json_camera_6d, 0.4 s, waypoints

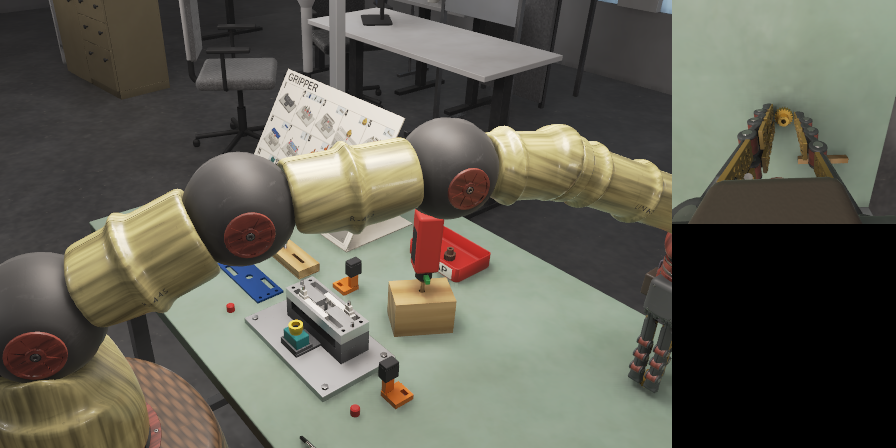R 496 228 997, -1 86 50, 80 -30 52, 28. Camera 735, 0 -86 -51
{"arm": {"position": [0.496, 0.228, 0.997], "rotation": [-0.597, -0.408, 0.691, 0.802, -0.297, 0.518], "gripper": 0.028}}

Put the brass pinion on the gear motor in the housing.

{"arm": {"position": [0.495, 0.227, 0.996], "rotation": [-0.597, -0.404, 0.693, 0.802, -0.301, 0.516], "gripper": 0.007}}
